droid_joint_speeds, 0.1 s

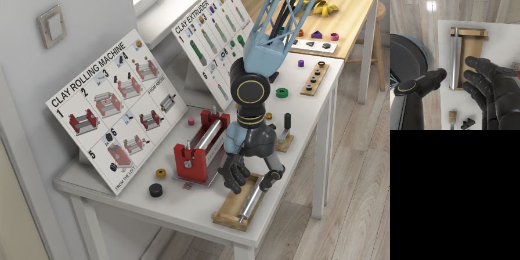R joints -1 41 -1 113 1 25 24, 660 -1 80, 0 0 -100, 91 -42 1, 34, tips 0 -29 176, 30 28 178, 0 28 178, -30 28 178. Torso joints 530. Base. Camera 702 918 917, 7 -80 -59, -100 -2 -9

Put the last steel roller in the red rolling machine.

[0.00, 0.17, 0.00, -0.06, 0.01, -0.11, 0.00, 0.78, 0.000, 0.000, 0.000, 0.000, 0.000, 0.000, 0.000, 0.000, 0.000, 0.000, 0.000, 0.000, 0.001, 0.000, 0.000, 0.00]
